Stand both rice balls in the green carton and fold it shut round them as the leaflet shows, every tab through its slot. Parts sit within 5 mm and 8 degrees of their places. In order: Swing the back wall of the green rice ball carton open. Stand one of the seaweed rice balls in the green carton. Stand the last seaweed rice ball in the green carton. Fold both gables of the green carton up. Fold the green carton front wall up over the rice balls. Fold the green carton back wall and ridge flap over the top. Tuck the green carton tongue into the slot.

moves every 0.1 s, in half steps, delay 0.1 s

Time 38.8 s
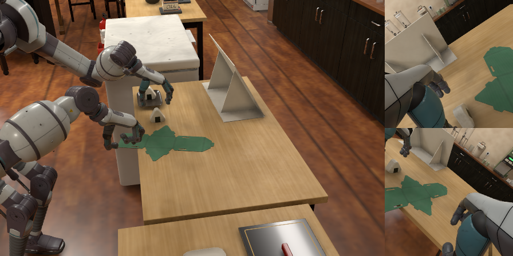C531 R438694541500600500593500538027t524526633i525591635m508554593e336659448 L456703643500600500402500479084t521494653i530390655m506390655e372703721

L503536485
L502550483500502500500
L502552486t500499500i500501500m500502500
L499552494t500496500i500504500m500505500e478510505
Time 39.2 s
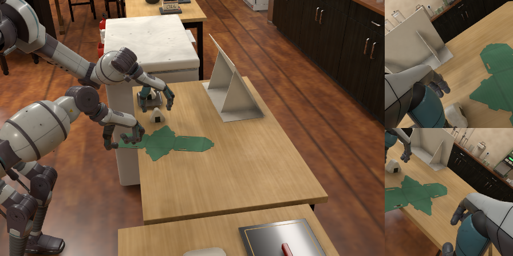C531 R438694541500600500593500538027t524526633i525591635m508554593e336659448 L457711640499600501402500480084t521494653i530390655m506390655e370705719

L499544498e480506508
L500536500t500499500i500500499m500501500e483506506
L500528500t500496500i500502500m500501500
L502516499t499500500i500501500
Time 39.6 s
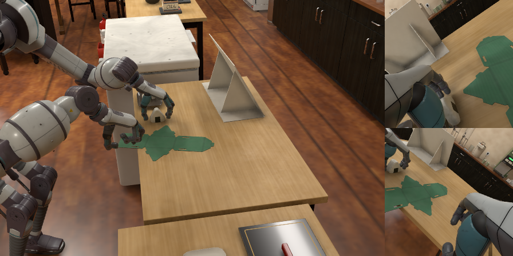C531 R438694541500600500593500538027t524526633i525591635m508554593e336659448 L457720640500600500402500480077t522491653i530393654m506394655e365707720

Lt500499500i500503501
Li500501500
Li500501500m500502500
Lt500496500i500504500m500505500
Lt500493500i500508500m500508500
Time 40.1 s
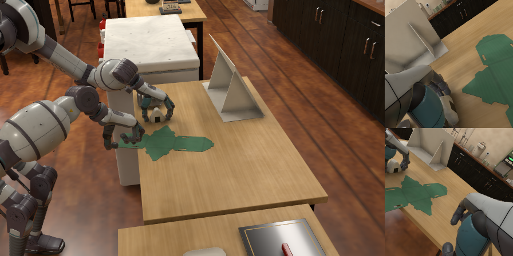C531 R438694541500600500593500538027t524526633i525591635m508554593e336659448 L457721639500600500402500480074t521490653i530395655m506395655e365707720

Lt500490500i500510500m500510500
Lt500496500i500511500m500500499
Li500501500m500500499
Lt500492499i500502499m500501499
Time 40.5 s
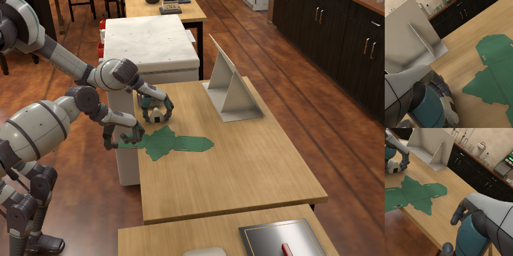C531 R438694541500600500593500538027t524526633i525591635m508554593e336659448 L457721639500600500402500480064t521486654i530403655m506401654e365707720

Lt501487499i500504499m500503500
Lt501489499
Lt501488499i500509499m500506499
hold
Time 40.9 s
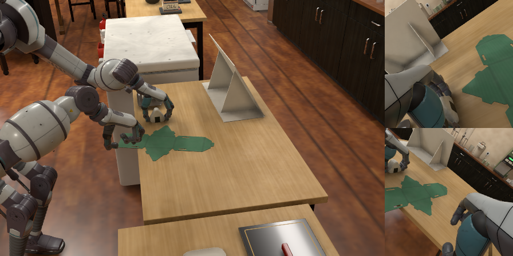C531 R438694541500600500593500538027t524526633i525591635m508554593e336659448 L457721639500600500402500480062t522484653i530401655m506401654e365707720

Lm500506499
hold
L500496500
L500482500
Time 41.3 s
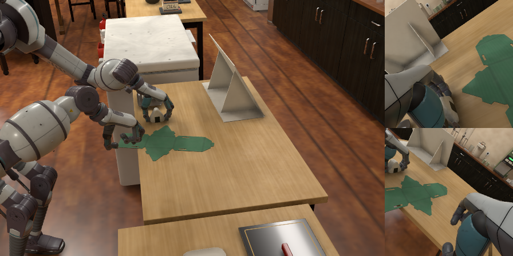C531 R438694541500600500593500538027t524526633i525591635m508554593e336659448 L457721639500600500402500480062t522484653i530402654m506402654e365707720

L500466500
L500442496
L501428484500502500500
L506438454500510500500
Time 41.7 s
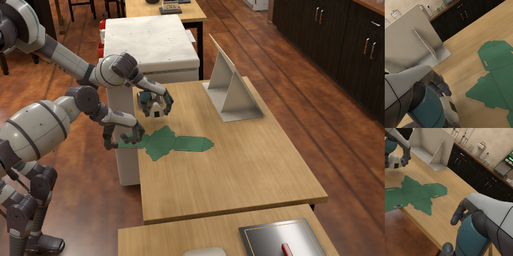C531 R438693541500600500593500538027t524526633i525591635m508554593e336659448 L457710638500600500402500481061t522484653i530402654m506402654e370706718

L510462423500520500500e556492451
L512480401500524500500e555496440
L512490392500524500500e550498431
L512492392500524500500e545500430
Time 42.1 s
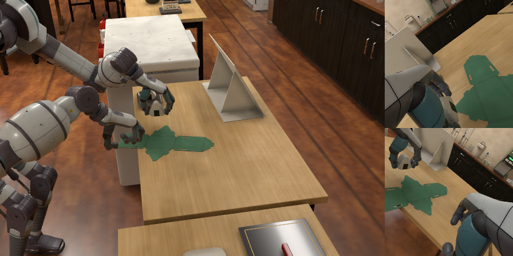C531 R438694541500600500593500538027t524526633i525591635m508554593e336659448 L459704619500600501400500496061t522484653i530402654m506402654e382705706

L510494398500524500500e540498434
L509504408498520501500e530502441
L508518419497516499500e518506452
L505534439
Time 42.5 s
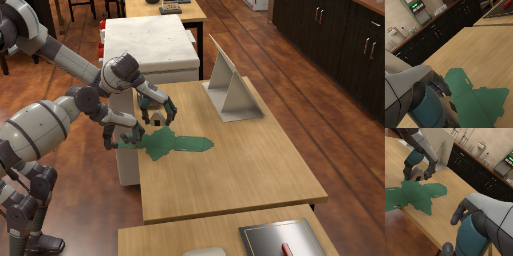C531 R438694541500600500593500538027t524526633i525591635m508554593e336659448 L462705599500600501401500511061t522484653i530402654m506402654e389705693

L502546456
L500544470
L501534479
L502518490
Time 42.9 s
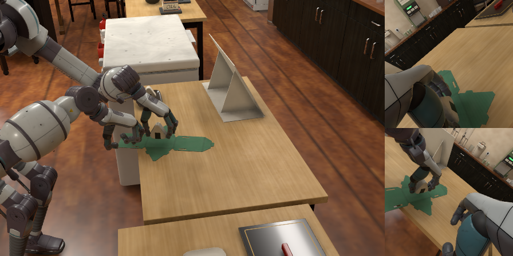C531 R438694541500600500593500538027t524526633i525591635m508554593e336659448 L462713592500600500401500512061t522484653i530402654m506402654e388707688

hold
L500500500500502500500
hold
hold
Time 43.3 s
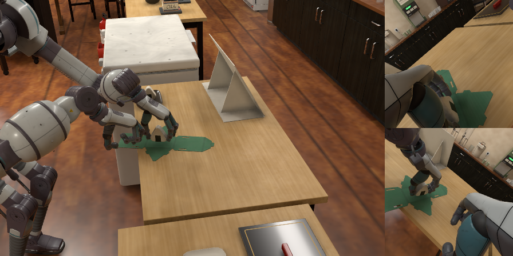C531 R438694541500600500593500538027t524526633i525591635m508554593e336659448 L462715591500600500401500513061t522484653i530402654m506402654e387708688

L501508502
L501516502
L501520502
L501518502t499488499
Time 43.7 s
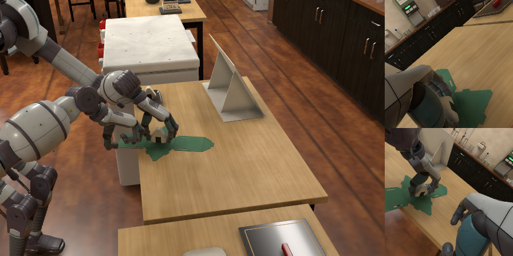C531 R438694541500600500593500538027t524526633i525591635m508554593e336659448 L462717591500600500401500513061t522484653i530402654m506402654e386709688

L500516500
L500514500
L500510500
hold
